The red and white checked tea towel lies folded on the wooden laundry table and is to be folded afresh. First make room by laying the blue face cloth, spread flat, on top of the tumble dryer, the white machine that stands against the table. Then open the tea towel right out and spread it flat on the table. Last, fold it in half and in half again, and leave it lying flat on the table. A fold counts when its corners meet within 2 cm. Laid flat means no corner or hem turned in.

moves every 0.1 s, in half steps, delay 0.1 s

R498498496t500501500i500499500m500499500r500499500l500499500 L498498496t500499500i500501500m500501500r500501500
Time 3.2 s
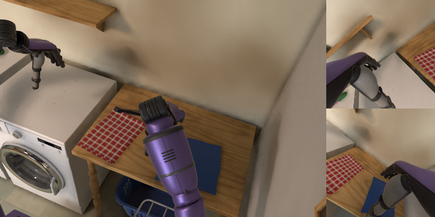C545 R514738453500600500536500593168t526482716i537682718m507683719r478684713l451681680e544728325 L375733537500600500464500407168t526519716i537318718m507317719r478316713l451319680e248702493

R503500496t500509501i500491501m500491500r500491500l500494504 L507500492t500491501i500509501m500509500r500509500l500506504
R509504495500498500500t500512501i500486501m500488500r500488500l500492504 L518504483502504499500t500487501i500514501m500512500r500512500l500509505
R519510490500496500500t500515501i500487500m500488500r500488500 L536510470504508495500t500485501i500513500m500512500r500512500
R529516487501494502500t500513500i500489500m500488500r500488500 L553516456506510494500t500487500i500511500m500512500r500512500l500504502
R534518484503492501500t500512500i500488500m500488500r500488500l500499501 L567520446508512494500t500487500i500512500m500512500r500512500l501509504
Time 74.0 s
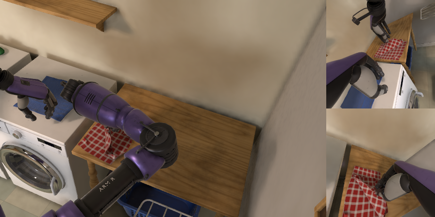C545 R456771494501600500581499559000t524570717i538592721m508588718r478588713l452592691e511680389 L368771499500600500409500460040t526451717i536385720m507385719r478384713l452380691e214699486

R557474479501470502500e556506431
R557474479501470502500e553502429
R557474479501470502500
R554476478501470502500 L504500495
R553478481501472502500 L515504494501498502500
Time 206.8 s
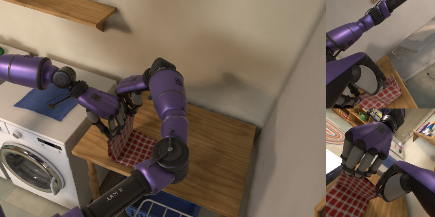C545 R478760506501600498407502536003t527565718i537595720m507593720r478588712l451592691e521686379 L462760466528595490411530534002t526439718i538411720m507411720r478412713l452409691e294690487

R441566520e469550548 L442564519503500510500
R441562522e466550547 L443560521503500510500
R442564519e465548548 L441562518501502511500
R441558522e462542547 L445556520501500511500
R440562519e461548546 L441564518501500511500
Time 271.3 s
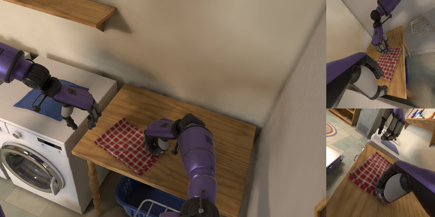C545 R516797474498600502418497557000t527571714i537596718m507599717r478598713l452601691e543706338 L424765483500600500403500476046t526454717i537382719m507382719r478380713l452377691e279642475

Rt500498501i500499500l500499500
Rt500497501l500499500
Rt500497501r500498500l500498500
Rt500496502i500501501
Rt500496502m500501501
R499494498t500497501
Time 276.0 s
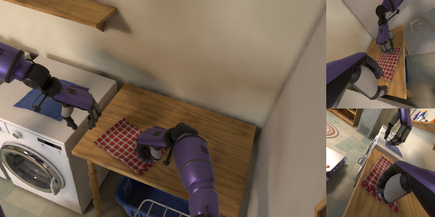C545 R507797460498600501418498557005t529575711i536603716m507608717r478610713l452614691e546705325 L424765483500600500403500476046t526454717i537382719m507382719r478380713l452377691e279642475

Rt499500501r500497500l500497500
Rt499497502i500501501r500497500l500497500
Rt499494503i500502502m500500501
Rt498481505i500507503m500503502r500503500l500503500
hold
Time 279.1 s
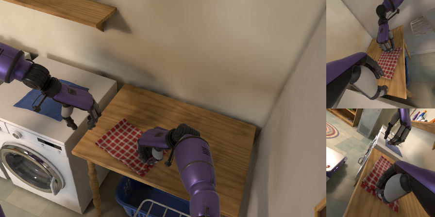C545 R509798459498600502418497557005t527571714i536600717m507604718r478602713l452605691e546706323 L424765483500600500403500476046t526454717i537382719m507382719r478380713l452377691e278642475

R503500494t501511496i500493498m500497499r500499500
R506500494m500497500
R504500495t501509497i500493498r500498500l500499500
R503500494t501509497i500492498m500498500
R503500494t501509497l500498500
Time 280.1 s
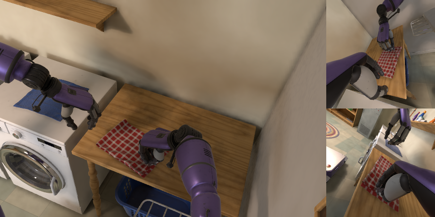C545 R511797458498600502418497557000t527576713i536599718m507598717r478598713l452602691e547706322 L424765483500600500403500476046t526454717i537382719m507382719r478380713l452377691e278642475

Ri500489496m500498499r500499500l500498500
Rt502512496i500488497m500497499r500498500l500498500
Ri499488496
hold
Rt502513495i499487496m500498499r500498500l500499500
Rt502513495
R501502497
R501498497l500499500
R501494497m500498500
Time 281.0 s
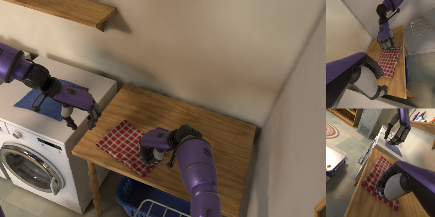C545 R511797458498600502418497557000t527577714i537598719m507595717r478594713l452598691e547706322 L424765483500600500403500476046t526454717i537382719m507382719r478380713l452377691e278642475

R503490496
R503490496t502513495
R503492494i499487495
R507494492t502514495
R509496491
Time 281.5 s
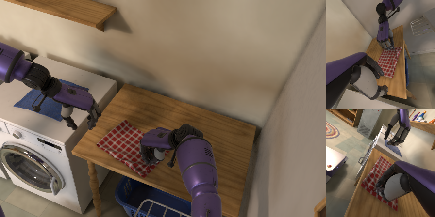C545 R512796457498600501418498557000t527577714i537598719m507594717r478594713l452597691e547705321 L424765483500600500403500476046t526454717i537382719m507382719r478380713l452377691e278642475

R507496492
R503498494r500499500l500499500
R503498496
hold
hold
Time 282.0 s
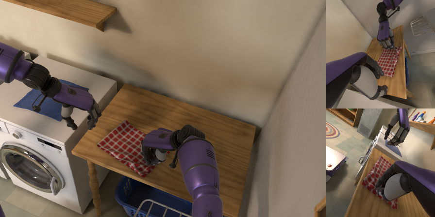C545 R513795456498600502418497557000t527577714i537598719m507594717r478593713l452596691e547706320 L424765483500600500403500476046t526454717i537382719m507382719r478380713l452377691e278642475

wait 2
R500504500
R501512502
R503510501t501506498i499491497m500501500r500503500l500503500
R504500498t500492502i500500499m500507502r500509500l500509500
R503498494t500483503i500506500m500510502r500512500l500510500
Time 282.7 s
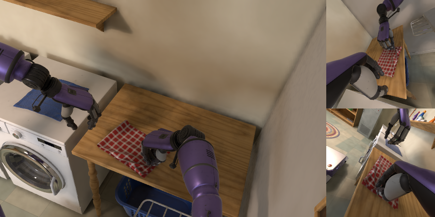C545 R514797457498600501418497557000t527577714i537598719m507594717r478593713l452597691e547706321 L424765483500600500403500476046t526454717i537382719m507382719r478380713l452377691e278642475

R503500494t500485503i500505500m500506501r500507500
Rt500483502i500512501m500510501r500510500l500511500
R501496497i500513501m500511501r500508500
R501496497i500512500m500510500
R503494496i500507500m500506500
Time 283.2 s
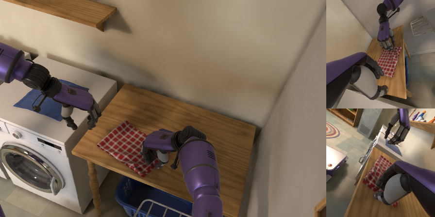C545 R515797456498600501418497557029t526554718i537609719m507609719r478610713l452614691e547706320 L424765483500600500403500476046t526454717i537382719m507382719r478380713l452377691e278642475

R502490495i500501500m501500500e496496527
R502486495i500497500m500498500
R502476495i500496500m500497500
R501468493i500497500
R502458487
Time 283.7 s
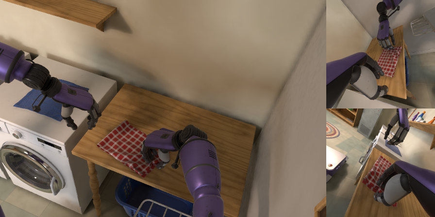C545 R516794455498600502418498557034t526552718i537613719m507612719r478612713l452615691e547705319 L424765483500600500403500476046t526454717i537382719m507382719r478380713l452377691e279642475

R502452483
R502458483
R502472487
R501486493
hold
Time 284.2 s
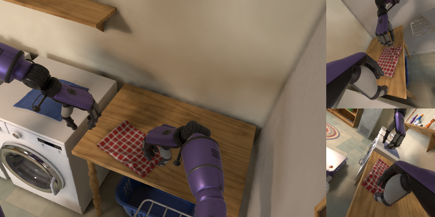C545 R516784452498600502418497558033t526552718i537611719m507611719r478612713l452615691e547702314 L424765483500600500403500476046t526454717i537382719m507382719r478380713l452377691e279642475

hold
hold
hold
R491502496
R483508493
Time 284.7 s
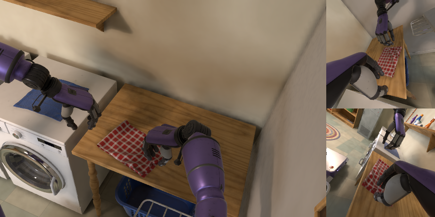C545 R517783452498600501418498557033t526552718i537611719m507611719r478612713l452615691e547702315 L424765483500600500403500476046t526454717i537382719m507382719r478380713l452377691e278642475

R471518488e498502526
R461524487
R455526483
R454528481
R463528486
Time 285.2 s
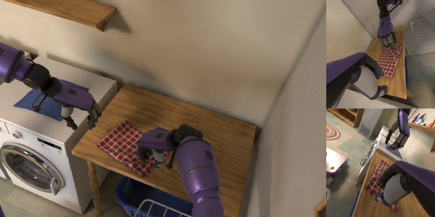C545 R508789449499600501418498558033t526552718i537611719m507611719r478612713l452615691e547703313 L424765483500600500403500476046t526454717i537382719m507382719r478380713l452377691e279642475

R474526489
R485522492
R493518495
R498512496
R498508496
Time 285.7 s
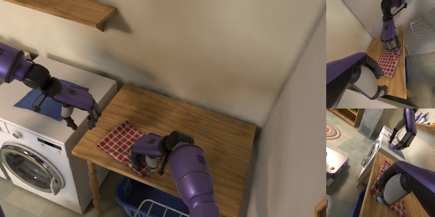C545 R502796447499600501418498558033t526552718i537611719m507611719r478612713l452615691e548705312 L424765483500600500403500476046t526454717i537382719m507382719r478380713l452377691e279642475

R499504498
hold
R498502496t500501500
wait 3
R501502497t500503500i500497500m500497500r500497500l500497500
R503502496t500507498i500497499m500498499r500495500l500495500
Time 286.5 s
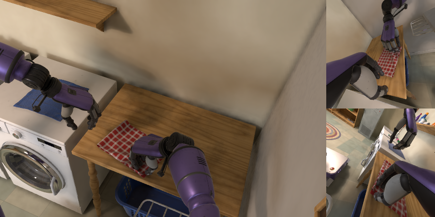C545 R502797447498600502418497557032t526553718i537611719m507611719r478612713l452615691e548706312 L424765483500600500403500476046t526454717i537382719m507382719r478380713l452377691e279642475

R502502495t501516496i500493498m500496499r500495500l500495500
R502502495t502523493i500489497m500494498r500496500l500496500
R502500495t502519494
R503500496i499494498m500496499r500498500
R503500496i499495499m500497500r500498500l500498500
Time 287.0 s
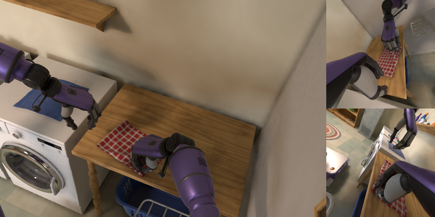C545 R502798446498600502418497557002t528574712i537601717m507605717r478605713l452609691e548706311 L424765483500600500403500476046t526454717i537382719m507382719r478380713l452377691e279642475

R503500496t500506499
R503500494
Rt501508498i500494498m500497499r500498500l500498500
Ri500493498m500496499r500497500l500497500
R501500497t501508497i500492498
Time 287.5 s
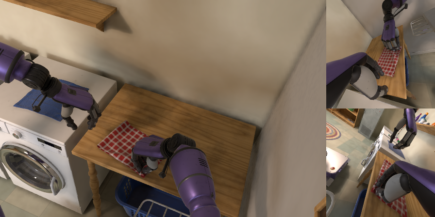C545 R503798446498600502418497558001t528575713i536601717m507603718r478603713l452606691e548706310 L424765483500600500403500476046t526454717i537382719m507382719r478380713l452377691e279642475

hold
Rt501509497m500497499r500499500l500499500
R499496498i500492498m500497499
R499492498r500499500
R498490496t501510497i499491497m500497499l500499500e499494528
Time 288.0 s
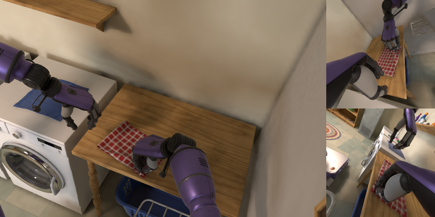C545 R503797446498600502418497558000t528575713i537600718m507601717r478600713l452603691e548706311 L424765483500600500403500476046t526454717i537382719m507382719r478380713l452377691e279642475

R498488496r500499500
Rm500497499r500499500
Rt501511496i500490497m501496499r500499500l500499500
Rr500499500
hold
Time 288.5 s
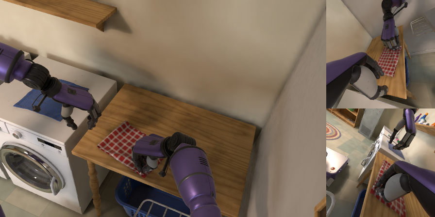C545 R503796446498600502418498557000t528575713i537600718m507599717r478599713l452602691e548704310 L424765483500600500403500476046t526454717i537382719m507382719r478380713l452377691e278643475

Rm500497499r500499500l500499500
hold
R503496501
R505496504
R506494506
R506496506m500497499
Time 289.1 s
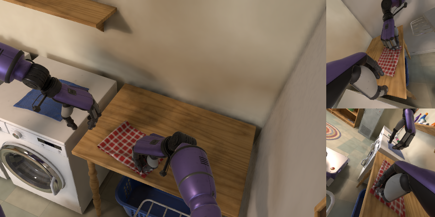C545 R504795446498600501418497557000t528575714i537600718m507599718r478598713l452601691e548705311 L424765483500600500403500476046t526454717i537382719m507382719r478380713l452377691e278643475

R506496506
R503496505
R502496504t501512496i499489497m500497499r500499500
hold
Rl500499500
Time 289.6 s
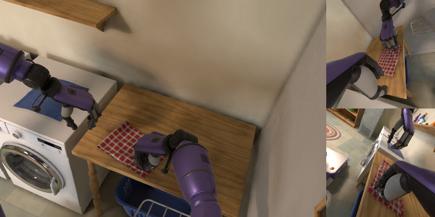C545 R505795448498600501418497557000t528575714i537600718m507599718r478598713l452601691e548704313 L424765483500600500403500476046t526454717i537382719m507382719r478380713l452377691e278643475

Rt501513496i499489496m500496499r500499500
Rl500499500
R497500495t501514495i499488496r500499500l500499500
R496500493m500496498r500499500l500499500
R494502489
R493504490i500487496l500499500
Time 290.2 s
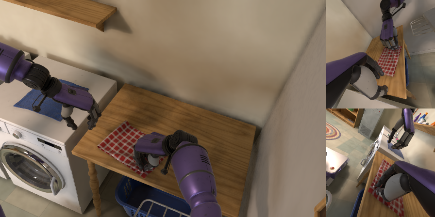C545 R505795448498600501418498558000t528575714i536600719m507597718r478595713l452599691e548705312 L424765483500600500403500476046t526454717i537382719m507382719r478380713l452377691e278643475

R493508490
R495508491
R496506493m501496499r500499500
R498502496
R500502496t500507497i499492497m500499499r500503500l500503500
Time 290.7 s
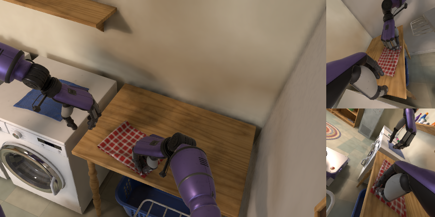C545 R504797446498600502418498558000t528575714i537599719m507597718r478595713l452598691e548705311 L424765483500600500403500476046t526454717i537382719m507382719r478380713l452377691e278643475

R502502495t499493501i499501499m500505500r500509500l500509500
R503500494t498483503i500507500m500509501r500512500l500511500
R506500494t498485504i500505501m500506502r500506500l500506500
R504498495t499483502i500513501m500511501r500510500l500510500
Ri500514500m500510500r500509500l500509500
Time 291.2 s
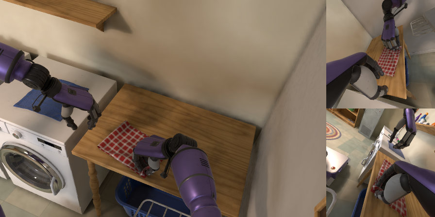C545 R505797445498600502418497557019t526559718i537604719m507605719r478606713l452609691e548706310 L424765483500600500403500476046t526454717i537382719m507382719r478380713l452377691e278643475

R503498496i500513500m500510500r500507500
R504496495i500508500m500503500
R504492495i500503500
R503488496i500499500m500499500
R503480496i500495500m500499500
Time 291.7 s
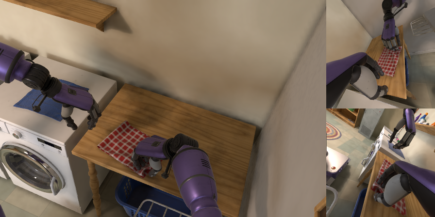C545 R506797445498600501418497557040t526551717i537619719m507615719r478614713l452618691e548706309 L424765483500600500403500476046t526454717i537382719m507382719r478380713l452377691e278643475

R500472496i500495500m500499500
R500474496i500496500
R499482498t500502500m500497500r500498500l500498500
R502486504498506501500t501502500i500501500m500499500
R507486510500514500500t501508498i500497499m500498499e499492528
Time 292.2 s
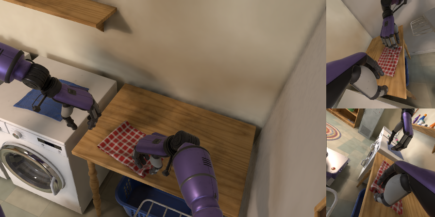C545 R506791445498600502419498558035t526552718i537613719m507612719r478613713l452617691e548704308 L424765483500600500403500476046t526454717i537382719m507382719r478380713l452377691e278643475

R511480517500522500500t500501500i500499500m499500500
R513474520500530500500t500505499i500497500m500499500
R516476521502532499500t501508498i500496499m500497499
R517480523504532498500t500497501i500499501m500500501
R514486522504532498500i500501501m500501501
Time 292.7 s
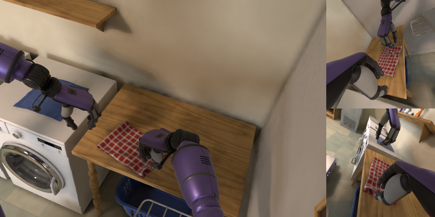C545 R510786450498600501436498577023t527560716i537609718m507610718r478612713l452616691e548702306 L424765483500600500403500476046t526454717i537382719m507382719r478380713l452377691e278643475

R512494523502532499500t499493502
R513498525504532498500
R513498525504532498500e500492525
R512498523504532498500e499490528
R513496525504532498500e499494532
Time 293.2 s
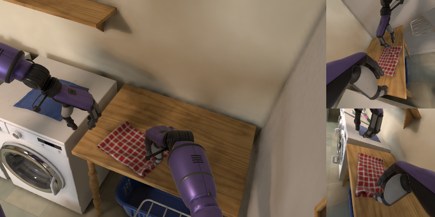C545 R514785458499600500465499594032t526553718i537611720m507611719r478612713l452616691e548700306 L424765483500600500403500476046t526454717i537382719m507382719r478380713l452377691e278643475

R512500523504532498500e499494537
R510500524504532498500
R510498524503532496500
R513498525503532496500
R513500525503532496500
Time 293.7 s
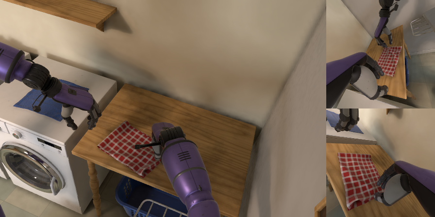C545 R519785465499600501497499600032t526553718i537611720m507611719r478612713l452616691e547698309 L424765483500600500403500476046t526454717i537382719m507382719r478380713l452377691e278642475

R511500526503532496500
R510500524501532497500
R510498524501532497500e494494565
R511498526503532496500e491490568
R514498526503532496500
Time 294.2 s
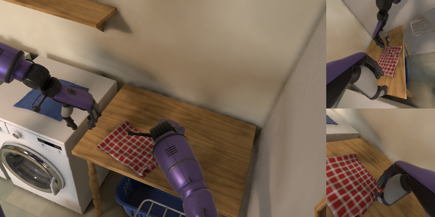C545 R523786473500600502530498595032t526553718i537611720m507611719r478612713l452616691e547696318 L424765483500600500403500476046t526454717i537382719m507382719r478380713l452377691e278642475

R513500525500532496500
R510502524498530496500
R509500520498524496500
R507498512501516497500
R503498505501508497500
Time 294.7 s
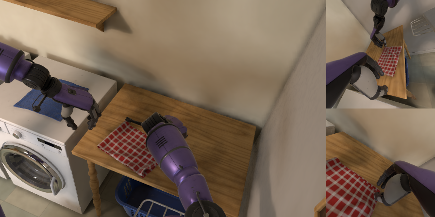C545 R526786480501600502556498583032t526553718i537611720m507611719r478612713l452616691e545695330 L424765483500600500403500476046t526454717i537382719m507382719r478380713l452377691e278642475

hold
hold
hold
Rt500496500i500504500m500504500r500504500l500504500
Rt500487500i500513500m500512500r500513500l500512500
Rt500480500i500520500m500516500r500520500l501519500
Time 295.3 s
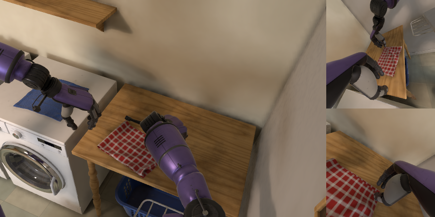C545 R527786480502600502557497582033t526553718i537611720m507612719r478612713l452616691e544695332 L424765483500600500403500476046t526454717i537382719m507382719r478380713l452377691e278642475

Rt500476500i500522500m500523500r500521500l500523500
Rt500475500i500525500m500524500r500524500l500525500
Rt500474500i500525500m500526500r500526500l501520499
Rt501476500i500525500m500524500r500524500l501518497
Rt501480501i500525500m500526500r500522499l500517494
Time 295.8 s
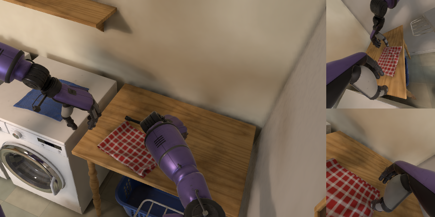C545 R527786480502600502557497582107t526515718i537649720m507648720r478650713l452654691e544695332 L424765483500600500403500476046t526454717i537382719m507382719r478380713l452377691e278642475

Rt500477499i500519500m500526500r500523500l499519492
Rt500482498i500511499m500518499r500514500l499516492
Rt500489497i500505499m500509499r500510500l499510495
Rt500504501i500500499m500498500r500498500l500501499
R494498494500502500500t500509501i500494500m500488500r500496500l500492504
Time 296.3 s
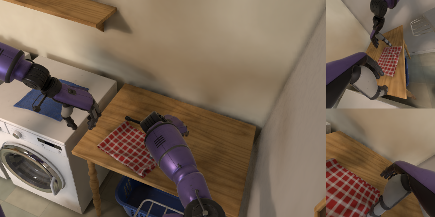C545 R527786480502600502557497582168t526483717i537678719m507682719r478680713l451680680e544695332 L424765483500600500403500476046t526454717i537382719m507382719r478380713l452377691e278642475

R490502490t500509501r500490500
R483506482500504500500i500495500m500495500r500496500
R475508475500506500500r500496500
R472510472498508501500t500505501i500496501m500499500l500499501e496500522
R468512469496508502500t500501500i500499500l501497502
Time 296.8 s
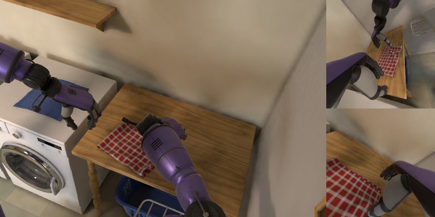C545 R523787477502600503560496580152t527493718i537670719m507672719r478673713l451672684e545696330 L424765483500600500403500476046t526454717i537382719m507382719r478380713l452377691e278642475

R468512469496508500500i500501500l500499501
R470512469496508500500
R468514469496506502500i500501500
R469514471496506502500l500502499
R475516475496506502500
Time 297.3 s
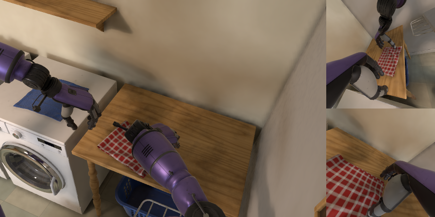C545 R515790469502600503567496574150t527494718i537670719m507670719r478671713l452669686e545696330 L424765483500600500403500476046t526454717i537382719m507382719r478380713l452377691e278643475

R482518483
R487522489e494502531
R494522494496500502500
R498516496
R499508498
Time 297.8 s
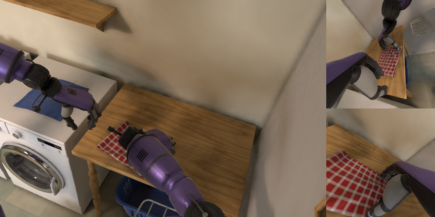C545 R511796465502600502569498572150t527494718i537670719m507670719r478671713l452669686e545698331 L424766483500600500403500476046t526454717i537382719m507382719r478380713l452377691e278643475

R499504498
R499506498
Rt499500500
hold
hold
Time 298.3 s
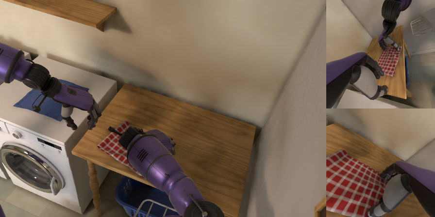C545 R511797465501600501570498572151t526493718i537670719m507670719r478671713l452669686e545698331 L424765483500600500403500476046t526454717i537382719m507382719r478380713l452377691e278643475

hold
R501504497t500499500i500501500m501502501r500501500l499503499
R502504499t500496500i500503500m501505501r500504500l499505498
R503504501t500496500i500503500m501506500
R503506501t500495500i500503500m500506500r500503500l500503499
R503506501t500495500i500503500m500507500r500503500l500503498
R502504499t500494499i500504500m499508500r500504500l500504498
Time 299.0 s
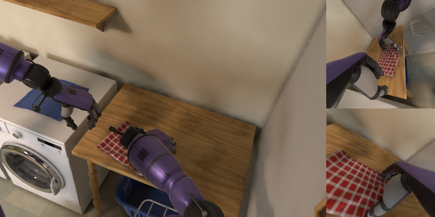C545 R512797466501600501570498572159t526489718i537675719m508674719r478675713l451674684e545698332 L424765483500600500403500476046t526454717i537382719m507382719r478380713l452377691e278643475

R502504499t500494498i500503500m499508500
R503504501r500502500l500502499
Rm500505500
Rm500503499
Rt501499500i500501500
Rt501500500
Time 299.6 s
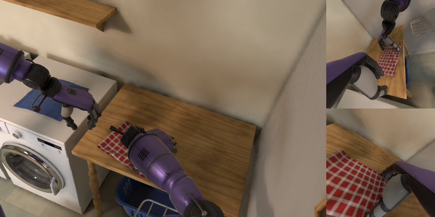C545 R512798467501600501569498572168t526483716i537678719m507681719r478679713l452676683e545698332 L424765483500600500403500476046t526454717i537382719m507382719r478380713l452377691e278643475

Rt501502500m500501500
R501498497t501503500m500500501
R501492497t501510503i500498500m500496500r500497500l500496502
R501480497t500517502i500490500m500488500r500489500l500490505
R499468498i500489500m500488500r500489500l500489505
